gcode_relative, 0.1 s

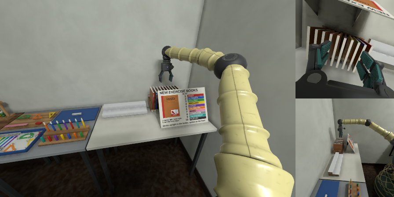R 846 -624 310, 0 -3 -100, 32 95 -3, 80. Base. Head -29 28. Camera 131 -46 607, 77 -43 -47, -48 -88 0

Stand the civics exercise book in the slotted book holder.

G91 G1 X-10.1 Y10.2 Z15.2 A0.0 B0.0 C0.0 S100.0
